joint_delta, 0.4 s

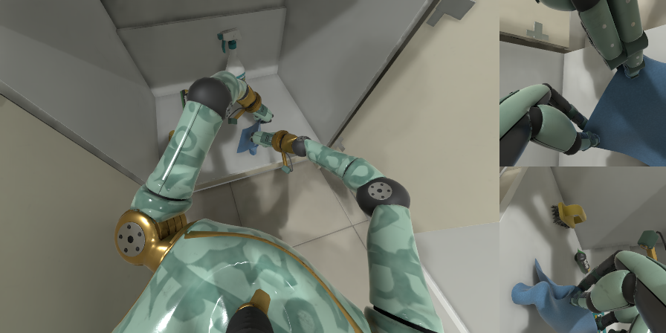R joints 95 -9 54 58 21 -14 -130, 455 182 87, 47 38 -80, -27 92 28, 0, tips 12 38 104, 13 51 105, 5 38 53. L joints 119 1 -15 68 -118 39 46, 538 209 90, 35 30 -88, -31 93 20, 0, tips 12 -29 105, 14 -43 105, 5 -38 53. Torso joints 23. Camera 112 32 577, 42 22 -88, 47 -89 0

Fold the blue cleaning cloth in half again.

R412528546423457465405500t503513494i503486495m500500500 L395477483347495516580500t502483494i503516493m500500500
